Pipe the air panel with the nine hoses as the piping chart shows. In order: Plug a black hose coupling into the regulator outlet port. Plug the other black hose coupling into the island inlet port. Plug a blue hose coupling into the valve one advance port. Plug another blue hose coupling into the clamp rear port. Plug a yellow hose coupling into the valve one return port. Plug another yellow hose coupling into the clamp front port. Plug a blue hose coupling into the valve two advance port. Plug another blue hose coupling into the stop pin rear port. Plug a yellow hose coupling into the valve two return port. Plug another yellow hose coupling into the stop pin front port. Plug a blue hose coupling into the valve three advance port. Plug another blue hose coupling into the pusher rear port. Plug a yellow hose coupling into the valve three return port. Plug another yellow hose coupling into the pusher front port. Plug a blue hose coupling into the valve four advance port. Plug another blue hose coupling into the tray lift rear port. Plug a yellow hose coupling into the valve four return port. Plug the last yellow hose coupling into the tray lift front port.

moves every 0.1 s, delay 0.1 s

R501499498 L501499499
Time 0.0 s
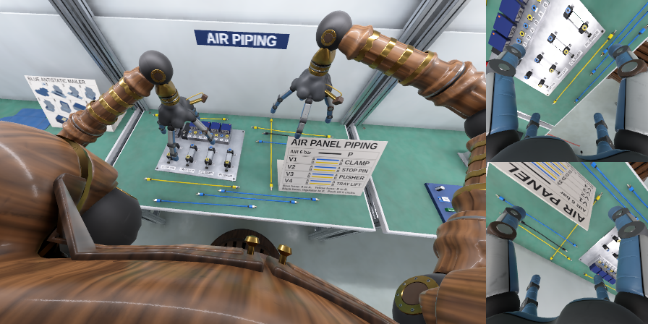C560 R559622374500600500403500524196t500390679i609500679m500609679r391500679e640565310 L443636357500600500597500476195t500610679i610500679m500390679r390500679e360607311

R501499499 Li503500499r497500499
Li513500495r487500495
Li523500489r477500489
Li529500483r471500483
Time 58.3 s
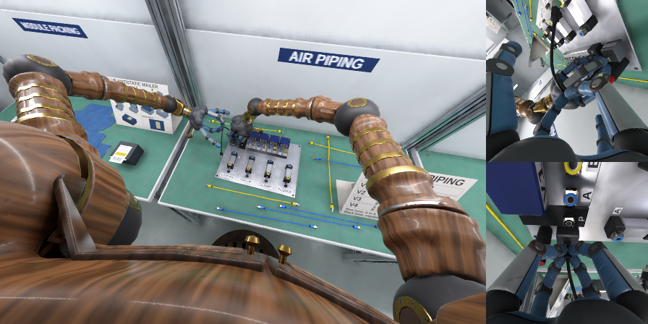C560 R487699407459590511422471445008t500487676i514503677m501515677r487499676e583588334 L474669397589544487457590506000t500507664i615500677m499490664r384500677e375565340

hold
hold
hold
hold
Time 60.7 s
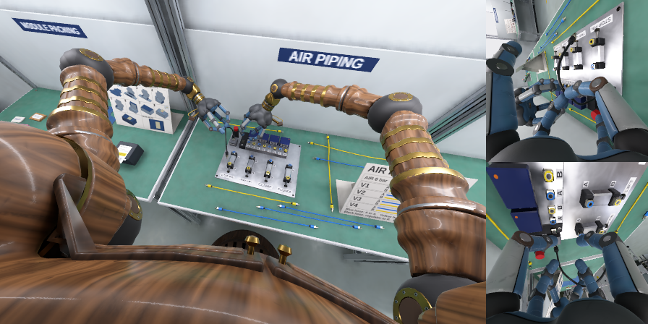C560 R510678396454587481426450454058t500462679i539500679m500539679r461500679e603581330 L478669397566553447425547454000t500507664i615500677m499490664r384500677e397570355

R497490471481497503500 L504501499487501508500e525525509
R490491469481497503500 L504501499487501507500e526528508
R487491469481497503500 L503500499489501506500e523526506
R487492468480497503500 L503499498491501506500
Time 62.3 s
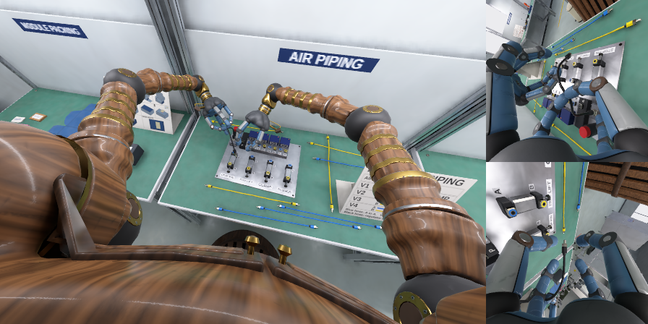C560 R503671371451562439433428482058t500462679i538500679m500539679r461500679e592592331 L479670396556546432418519446000t500507664i615500677m499490664r384500677e410583359

hold
hold
hold
R489504498499497498500t500501499i498500499
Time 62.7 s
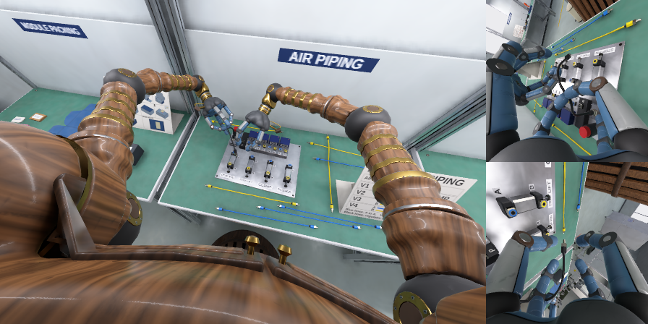C560 R503671371451562439433428482058t500462679i538500679m500539679r461500679e592592331 L479670396556546432418519446000t500507664i615500677m499490664r384500677e410583359

R478509497498494495500t500504498i493500497m500495498r505500498
R475511495498493494500t500501500i498500500m500498500r502500500
R480510494499495496500t500502500i496500499m500496499r504500499
R486509491500498498500t500506498i491500497m500491497r509500497e477503502 L501499498
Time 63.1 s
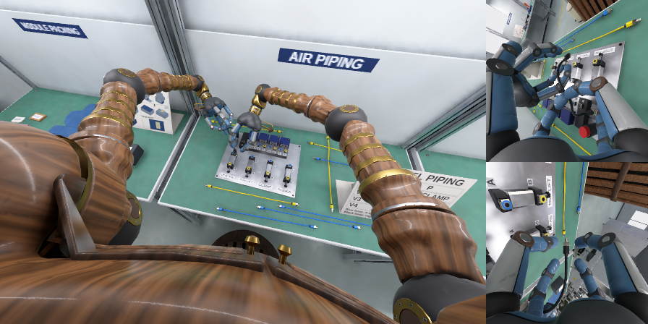C561 R495675370460563434430432478053t500464678i535500678m500536678r463500678e579594333 L479670396556546432418519446000t500507664i615500677m499490664r384500677e410583359

R492507490t500499501i502500501m500501501r500500501
R497503493
hold
Rt500499500
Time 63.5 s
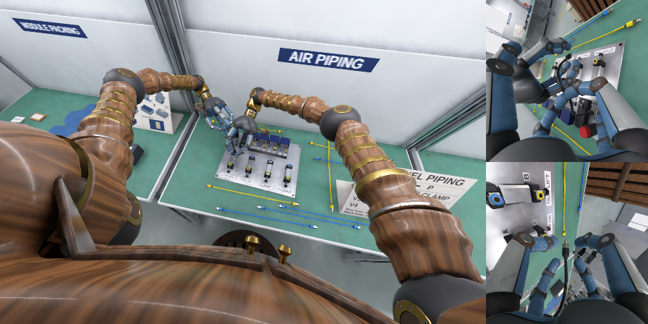C560 R491677368461563433430433477053t500463679i536500679m500536679r464500679e574594334 L479669396556546432418519446000t500507664i615500677m499490664r384500677e410583359

hold
hold
Rt500504500i496500500m500496500r504500500
Rt500510500i490500500m500491500r510500500
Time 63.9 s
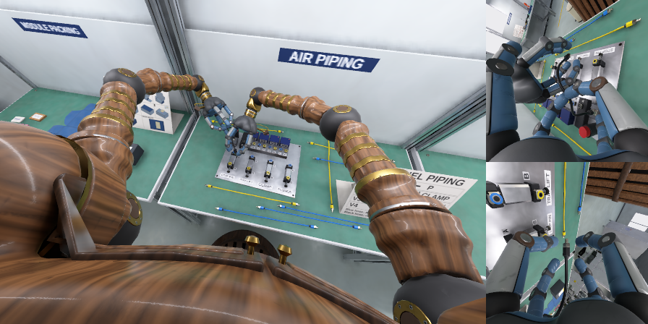C561 R491677368461563433430433477052t500464679i536500679m500536679r465500679e575594334 L479670396556546432418519446000t500507664i615500677m499490664r384500677e410583359

Rt500512500i487500500m500488500r512500500
Rt500512500i487500500m500488500r513500500
Rt500512500i487500500m500487500r513500500
Rt500511500i488500499m500487499r512500499
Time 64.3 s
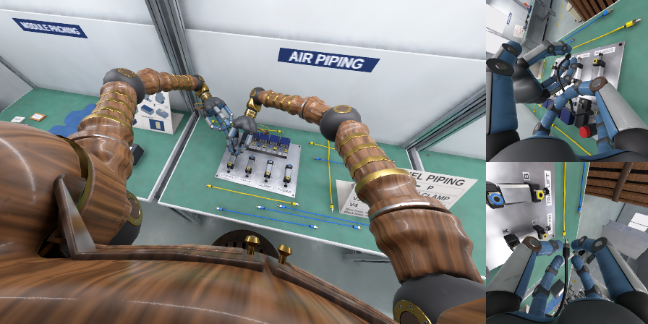C560 R491677368461563433430433477024t500479679i522500680m500522680r479500680e574594334 L479670396556546432418519446000t500507664i615500677m499490664r384500677e410583359

Rt500504498i492500497m500493497r507500497
Rt500508494i485500491m500486491r514500491
Rt500513491i478500485m500479486r522500485
Rt500514492i477500485m500480487r523500485
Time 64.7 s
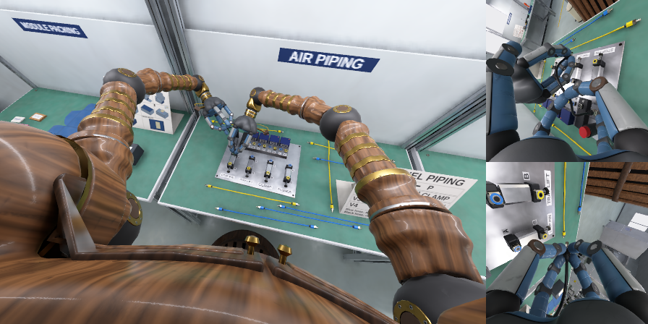C560 R491677368461563433430433477010t500485677i515500678m500514676r485501677e574594334 L479670396556546432418519446000t500507664i615500677m499490664r384500677e410583359

Rt500511494i482500489m500485492r518499489
Rt500509495i485500491m501489494r515498491
Rr515498492
hold
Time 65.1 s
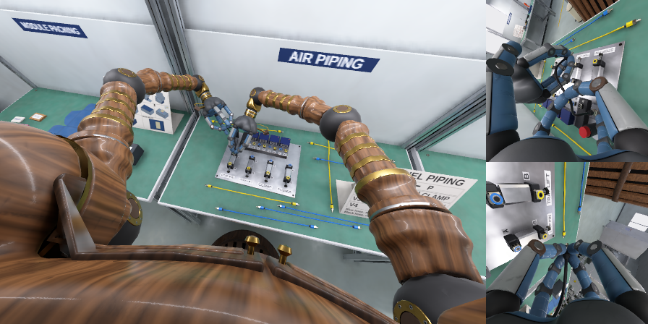C560 R491677368461563433430433477009t500485677i515500677m500514676r485501677e574594334 L479670396556546432418519446000t500507664i615500677m499490664r384500677e410583359

Rm501489494r515497491
hold
hold
hold
R502499498
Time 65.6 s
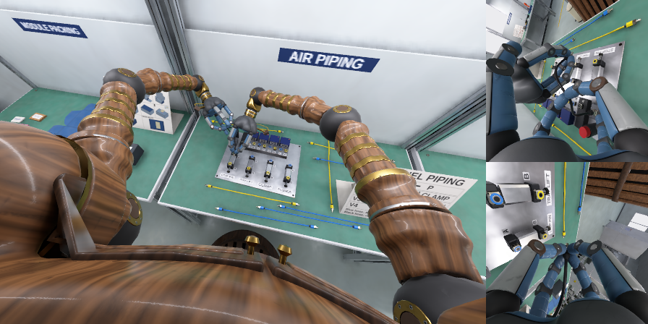C560 R491677368461563433430433477010t500485677i515500677m500514676r485501677e574594334 L479670396556546432418519446000t500507664i615500677m499490664r384500677e410583359

hold
R501499498m501490494r515496491
hold
hold
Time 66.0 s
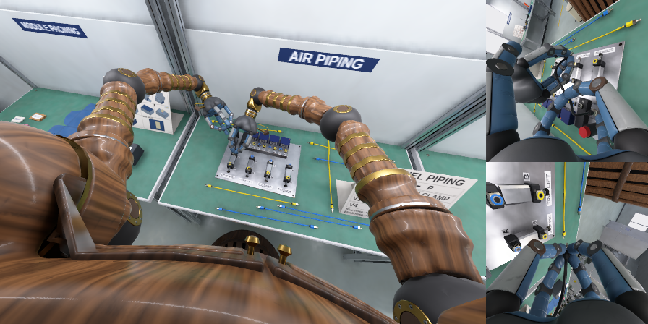C560 R491677368461563433430433477010t500485677i515500677m500514676r485501677e575594334 L479670396556546432418519446000t500507664i615500677m499490664r384500677e410583359

hold
hold
hold
Rt500510494m501491495r516495491
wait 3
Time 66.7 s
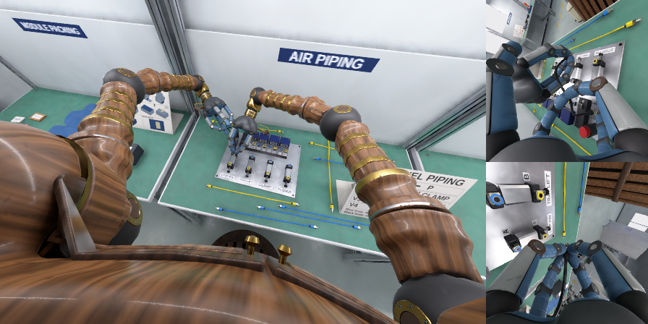C560 R491677368461563433430433477010t500485677i515500677m499514676r485500678e575594334 L479670396556546432418519446000t500507664i615500677m499490664r384500677e410583359

hold
hold
hold
Rt500511494i485499491m502492496r516495490
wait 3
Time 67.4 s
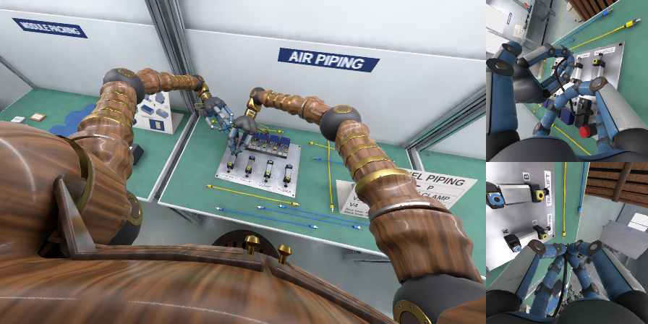C560 R491677368461563433430433477010t500485677i515500677m500514676r485500677e575594334 L479670396556546432418519446000t500507664i615500677m499490664r384500677e410583359

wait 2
Lt500487487i507500497m501521480r494500497
Lt500500494i519500490m501505491r483500491
Lt500511498i524500486m501492498r477500487
Rt500512493m502493497r516494490 Lt500512500i520500487m501490500r480500487
R501499498 Lt500512502i514500489m500488502r486500489
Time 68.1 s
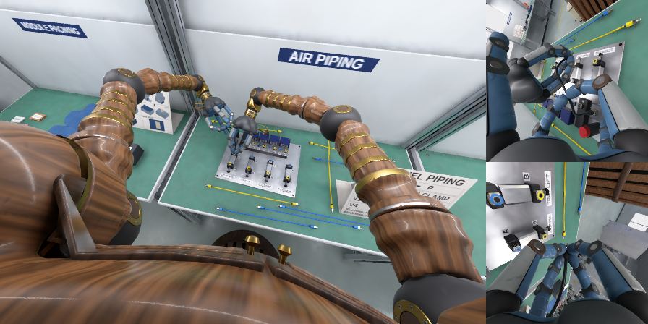C561 R491677368461563433430433477010t500485677i515500677m500514676r485500677e575594334 L479670396556546431418519446011t500516662i638500664m501485661r361500664e410583359

Lt500504501m500491502r494500495
Lm499494501
Lr495500496
Lt500499500m499499501
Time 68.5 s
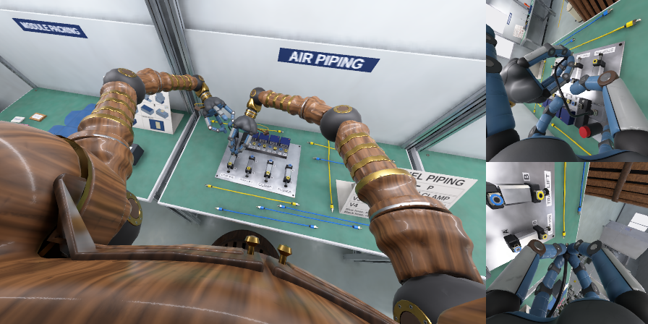C560 R491677368461563433430433477010t500485677i515500677m500514677r485500677e575594334 L479669396556546431418519446024t500520663i646500658m501476663r356500659e410583359

Lr498500498
R501499500503499499500 L499498501m499501501r498500498
R502499503505499499500 L497496504m499502500
R503499506508500499500 L494492507r497500497
R504500508511500498500 L491488510m498503500
